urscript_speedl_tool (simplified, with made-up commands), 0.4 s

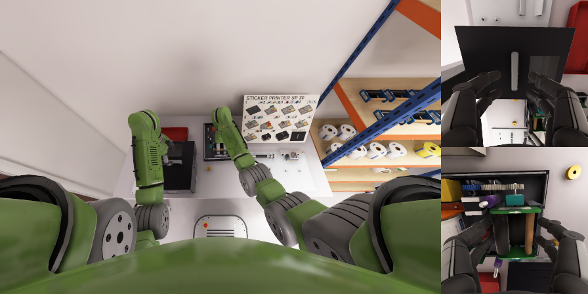R 3 747 440, 0 100 0, 6 0 -100, 78, tips 19 -47 147, 18 48 147, -18 47 147, -18 -47 147. L -253 636 313, 0 100 0, 0 0 100, 46, tips 18 31 147, 18 -31 146, -18 -31 147, -18 31 146. Base. Head 0 60. Camera 824, 0 87 50, 100 0 0

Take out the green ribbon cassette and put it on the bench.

right: speedl(in_tool([-0.003, 0.000, -0.002, 0.00, 0.00, 0.00]), a=5)
right: rq_move(121)
right: set_thumb([0.000, 0.011, 0.000])
right: set_index([0.000, -0.010, 0.000])
right: set_middle([0.000, -0.013, 0.000])
right: set_ring([0.000, 0.009, 0.000])
left: speedl(in_tool([0.000, 0.000, 0.000, 0.00, 0.00, 0.00]), a=5)
left: rq_move(161)
left: set_thumb([0.000, 0.000, 0.000])
left: set_index([0.000, 0.000, 0.000])
left: set_middle([0.000, 0.000, 0.000])
left: set_ring([0.000, 0.000, 0.000])
set_base([0.000, 0.000, 0.000])
set_head([0.00, 0.00])
